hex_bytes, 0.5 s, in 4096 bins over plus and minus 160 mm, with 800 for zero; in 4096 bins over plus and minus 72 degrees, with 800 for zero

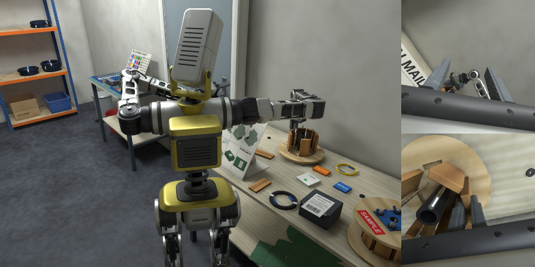R 490 705 1383, 1 100 1, -60 0 80, 11. L 111 450 1364, 79 0 61, 35 -82 -45, 62. Base. Camera 1620, -1 46 89, 100 2 0

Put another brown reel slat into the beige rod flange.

8028007E680A801800BEB8008008008008008006EF800800800
